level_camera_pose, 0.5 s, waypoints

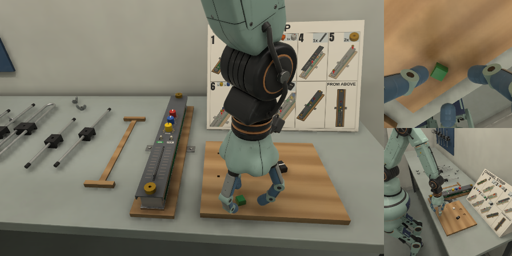R 81 370 315, 0 100 0, 26 0 -97, 47, tips 0 -32 147, 28 16 147, -27 16 147. Base. Camera 404, -3 56 83, 100 5 0
R520592329500600500526500403047t500500500i500500500m500500500 B500500500

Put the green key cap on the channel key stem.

R520592329500600500526500404031i488493502m512493502
